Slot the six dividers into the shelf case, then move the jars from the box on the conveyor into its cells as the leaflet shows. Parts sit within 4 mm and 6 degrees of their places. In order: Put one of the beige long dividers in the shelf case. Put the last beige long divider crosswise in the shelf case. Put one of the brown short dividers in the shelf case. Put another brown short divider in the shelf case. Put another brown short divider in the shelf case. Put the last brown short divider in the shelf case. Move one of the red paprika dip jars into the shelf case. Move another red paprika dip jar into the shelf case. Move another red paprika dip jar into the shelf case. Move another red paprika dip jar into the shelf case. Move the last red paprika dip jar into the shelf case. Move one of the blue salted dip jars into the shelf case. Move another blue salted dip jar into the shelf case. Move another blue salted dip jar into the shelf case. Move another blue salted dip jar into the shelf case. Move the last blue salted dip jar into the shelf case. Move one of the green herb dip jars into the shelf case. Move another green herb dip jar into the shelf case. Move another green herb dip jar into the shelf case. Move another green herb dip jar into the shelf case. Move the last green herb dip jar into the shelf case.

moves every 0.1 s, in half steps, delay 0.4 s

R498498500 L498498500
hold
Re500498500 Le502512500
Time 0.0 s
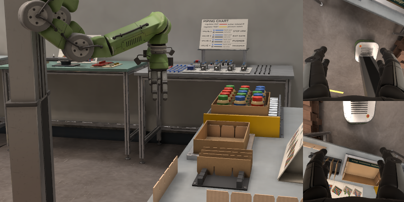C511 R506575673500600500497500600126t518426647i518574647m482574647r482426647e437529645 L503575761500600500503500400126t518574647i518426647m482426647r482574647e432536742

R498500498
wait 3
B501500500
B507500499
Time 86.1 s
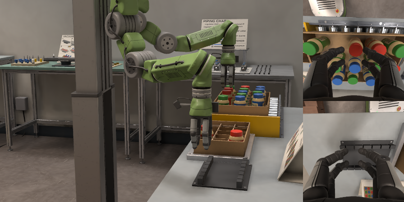C511 R539604606500600499526500597024t519480646i518520646m482520646r482480647e489547665 L590585793500600499527501596044t519530646i518470646m482470647r482530647e515535779

hold
hold
L496516498500502500500t500495500i500505500m500505500r500494500
L494532498
L496534498t500495500m500505500r500494500
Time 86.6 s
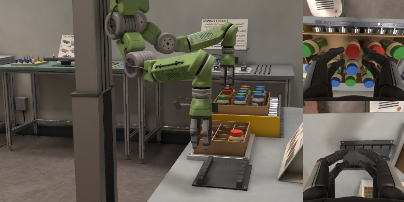C511 R539604606500600499526501597024t519480646i518520646m482520646r482480647e489547665 L590587796500600500526500596044t519530646i518470646m482470647r482530647e515535779

L498530500t500495500i500504500m500505500r500494500
L498518500500500498500t500495500i500504500m500505500r500494500
Lt500495500i500504500m500505500r500494500
Lt500498500i500504500m500505500r500497500
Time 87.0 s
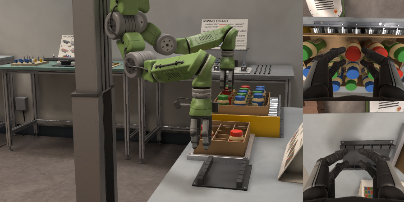C511 R539604606500600499526501597024t519480646i518520646m482520646r482480647e489547665 L589590795499600500527500596037t519526646i518473646m482473647r482527647e515537779

Lt500496498i500506498m500507498r500492497
Lt500486495i500520493m500520492r500479491
Lt500477490i500531485m500531484r500467483
L498494502t499476489i500534483m500533483r500466482
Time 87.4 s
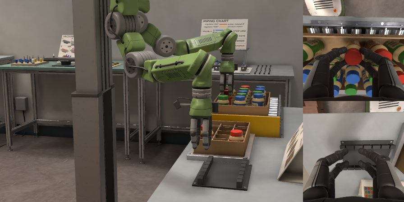C511 R539604606500600499526501597024t519480646i518520646m482520646r482480647e489547665 L589595795500600500527500596029t519521647i518477647m482478647r482521647e514538779

L498476502
L500452498i500533484
L502426488
L506408476
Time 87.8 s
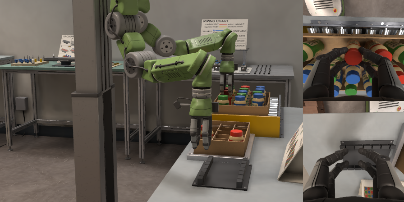C511 R539604606500600499526501597024t519480646i518520646m482520646r482480647e489547665 L589595795500600500527500596023t519518646i518479646m482481646r482518646e514538779

L515404456
L519416438
L521436420
L523454406
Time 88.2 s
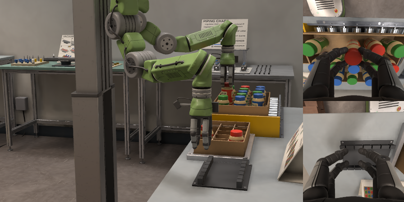C511 R539604606500600499526501597024t519480646i518520646m482520646r482480647e489547665 L590583793501600500527500596023t519518646i518479646m482481646r482518646e514535779

L519474400e524480474
L513490396
L505502392
L497508392
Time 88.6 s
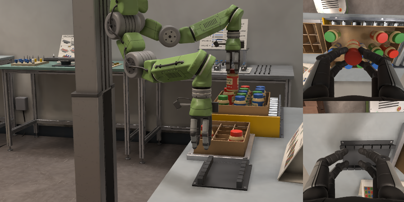C511 R539604606500600499526501597024t519480646i518520646m482520646r482480647e489547665 L594567779500600500527499596023t519518646i518479646m482481646r482518646e519527776

L489514396
L483518398
L475524400
L469528402
